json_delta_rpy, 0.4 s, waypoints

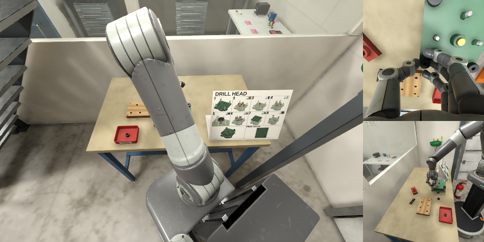R 531 -173 124, 0 0 -100, -86 50 0, 21, tips 0 -20 175, 30 8 174, 0 25 179, -30 7 174. Base. Head -36 55. Camera -1 114 795, 46 -34 -82, -59 -81 0

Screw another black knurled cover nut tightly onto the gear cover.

{"arm": {"position": {"x": -2.0, "y": 1.4, "z": -1.1}, "rotation": {"roll": 0.0, "pitch": -0.1, "yaw": -0.1}, "grip": 0.05, "thumb": {"thumb_x": 0.0, "thumb_y": -0.7, "thumb_z": -0.1}, "index": {"index_x": 0.0, "index_y": 0.6, "index_z": 0.0}, "middle": {"middle_x": 0.0, "middle_y": 0.3, "middle_z": 1.1}, "ring": {"ring_x": 0.0, "ring_y": -0.5, "ring_z": -0.2}}, "base": {"forward": 0.1, "left": 0.0, "turn_left": 0.0}}
